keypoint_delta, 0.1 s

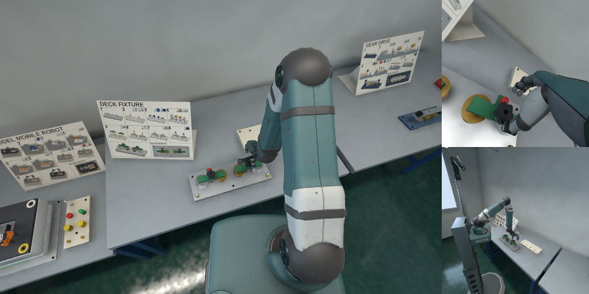R 133 839 464, 0 100 -7, -7 7 100, 67, tips 8 4 123, 24 86 126, 6 86 125. Base. Head 2 58. Camera 948, 0 85 53, 100 0 0

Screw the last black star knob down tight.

R486500497503500495496500504t509496501i500500500m500500500 B500500500 E500499
